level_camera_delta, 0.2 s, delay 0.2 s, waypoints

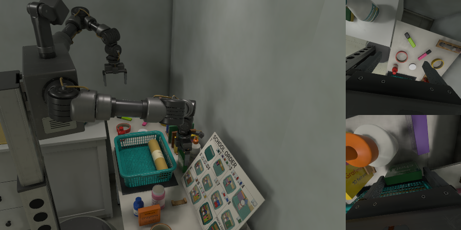R 88 896 1110, 0 100 0, 29 0 -96, 102. L -320 698 1546, 0 100 0, 94 0 33, 110. Base. Camera 1820, 2 51 86, 100 -4 0

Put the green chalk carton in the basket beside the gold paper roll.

R500500500500500500474 L500501500 B500500500
